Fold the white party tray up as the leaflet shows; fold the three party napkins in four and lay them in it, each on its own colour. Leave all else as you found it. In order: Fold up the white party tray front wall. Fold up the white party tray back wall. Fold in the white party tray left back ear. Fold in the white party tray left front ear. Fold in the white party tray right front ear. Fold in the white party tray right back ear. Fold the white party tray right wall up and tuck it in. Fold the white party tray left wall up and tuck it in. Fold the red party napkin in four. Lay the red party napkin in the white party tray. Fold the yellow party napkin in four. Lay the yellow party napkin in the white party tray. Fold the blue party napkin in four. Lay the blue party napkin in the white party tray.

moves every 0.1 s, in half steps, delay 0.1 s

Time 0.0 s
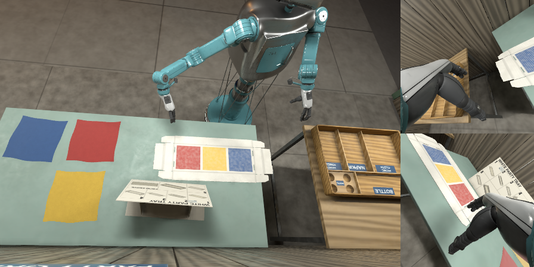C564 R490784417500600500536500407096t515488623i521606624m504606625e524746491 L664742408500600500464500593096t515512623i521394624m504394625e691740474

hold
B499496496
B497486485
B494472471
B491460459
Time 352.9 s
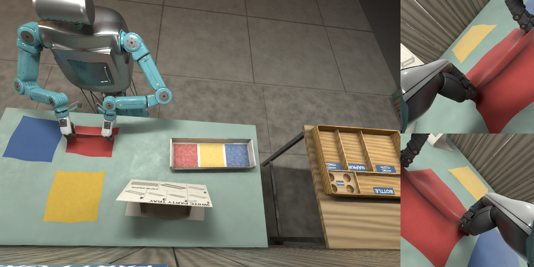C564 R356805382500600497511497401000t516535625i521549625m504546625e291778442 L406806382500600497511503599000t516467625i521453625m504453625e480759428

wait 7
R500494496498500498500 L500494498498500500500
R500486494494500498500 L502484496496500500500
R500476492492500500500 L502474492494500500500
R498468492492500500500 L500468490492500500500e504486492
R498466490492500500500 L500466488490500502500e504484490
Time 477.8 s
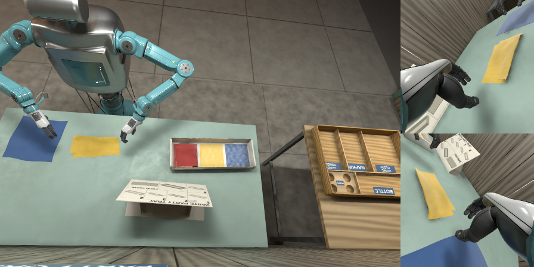C564 R335791381511598483555480419045t515517624i521577625m504577626e255752449 L435791379488598483557521580045t515484624i521423626m504423626e506735455

R524508476504496502500
R538516464506492504500i500495500m500494499
R546524458508490506500t500504500i500496500
R550528455508488508500
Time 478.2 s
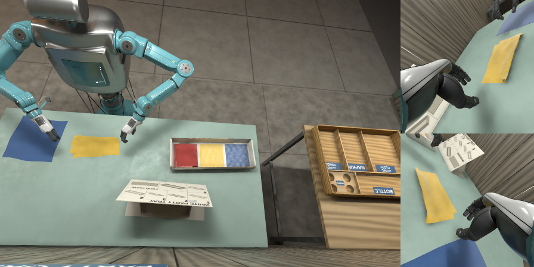C564 R340794375510599487559484421034t515522624i521571625m504570625e260755443 L435791379488598483557521580045t515484624i521423626m504423626e506735455

R548530458508488508500t501512498i500492498m500496499
R546534460508490506500t500499500i500499500m500501500
R542538462508490506500t500507499i500495499m500498500
R538544466508490508500t499496501i500503501m500501501
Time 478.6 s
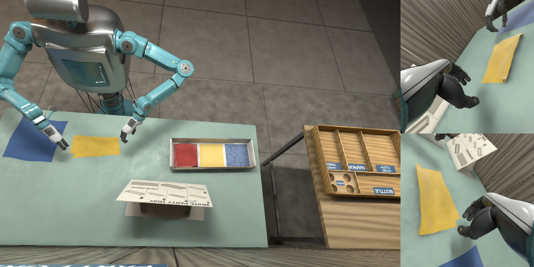C564 R350801366505600494566492425025t516527623i521567625m504569624e272758432 L435790379488598483557521580045t515484624i521423626m504423626e506735455

R534548468506490508500
R526544474504492506500
R516534482504496502500
R508518492502498502500i500501500
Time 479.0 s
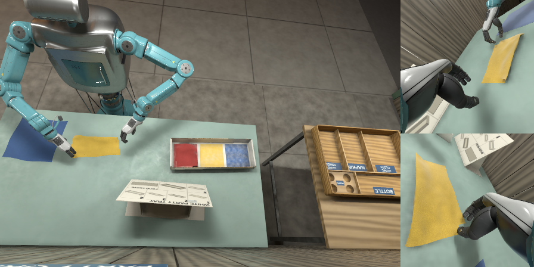C564 R356810360501600499571499430028t515525624i521568625m504569625e283760425 L435791379488598483557521580045t515484624i521423626m504423626e506735455

hold
hold
hold
hold
R500510500
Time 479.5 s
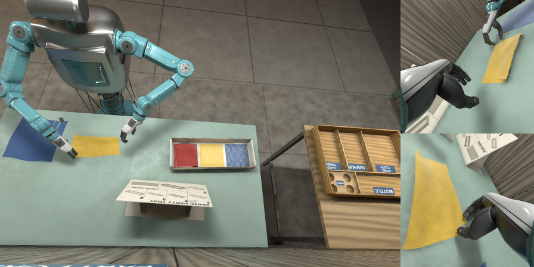C564 R357811360500600500571500430029t515525624i521569625m504569625e285761424 L435791379488598483557521580045t515484624i521423626m504423626e506735455

R498520500
R498524502
R498520500
R500514500
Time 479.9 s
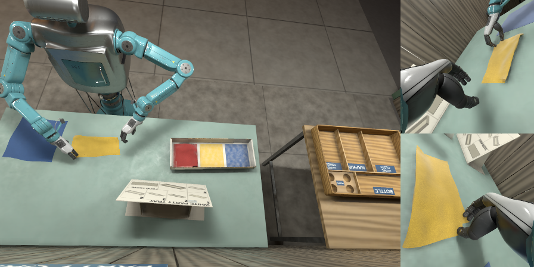C564 R357815360500600500571500430029t515525624i521569625m504569625e285762424 L435791379488598483557521580045t515484624i521423626m504423626e506735455

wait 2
Rm500501500
R498510502
Rt500505500i500495500m500495500
Rt500511500i500489500m500489500
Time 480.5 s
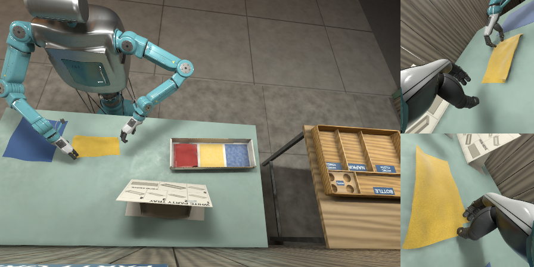C564 R357815360500600500571500430030t515524624i521569625m504569625e285762424 L435791379488598483557521580045t515484624i521423626m504423626e506735455

Rt500512500i500489500m500489500
Rt501503499i500498499m500499499
Rt501507498i500496498m500498499
Rt501508498i500495498m500498499
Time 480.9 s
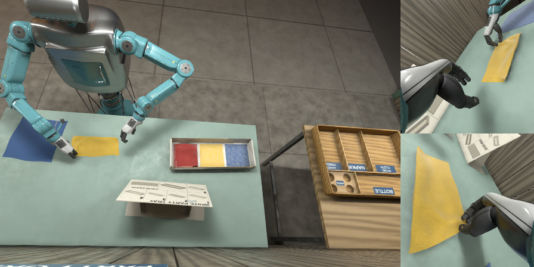C564 R357815360500600499571500430012t515533624i521560625m504560625e285762424 L435790379488598483557521580045t515484624i521423626m504423626e506735455

Rt501507499
Ri500497500
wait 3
R498502502t501502500i500499500m500499500
R498498500
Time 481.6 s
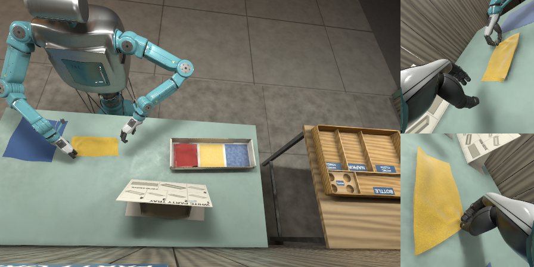C564 R357815360500600499571499430001t515540622i521555624m504557624e285762424 L435790379488598483557521580045t515484624i521423626m504423626e506735455

R498492500
R500488498i500498499m500499500
R500490498t500502499
hold
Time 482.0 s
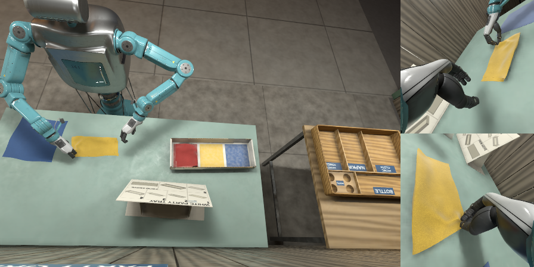C564 R356814360500600500571500430000t516540623i521555624m504556624e285761424 L435790379488598483557521580045t515484624i521423626m504423626e506735455

hold
Ri500498500
hold
R500492500t500499500i499500500m500501500
R500476502500496500500t500490501i500509501m500509501
R502462502500490500500t500480502i500519501m500518501
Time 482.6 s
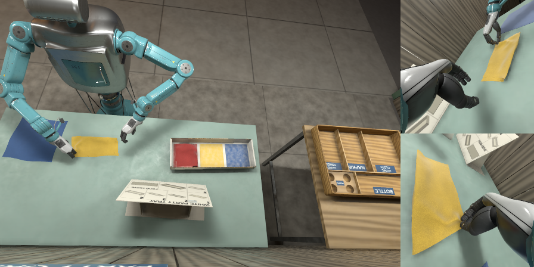C564 R356812360500600500571500430001t515540622i521555624m504556624e285761424 L435790379488598483557521580045t515484624i521423626m504423626e506735455

R508456502500480500500t500478502i500520501m500518501
R518460506500474500500m500513501
R532466512500470500500i500506500m500506500e508476476
R544474516500468500500
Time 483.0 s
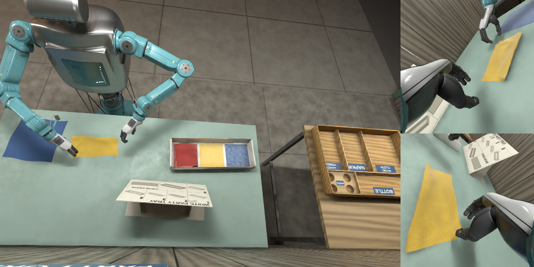C564 R359804361500600499581500441042t515518625i521575625m504576625e284757421 L435790379488598483557521580045t515484624i521423626m504423626e506735455

R550478515502468498500
R550488517502468500500
R546494520500468500500
R544500522500468500500
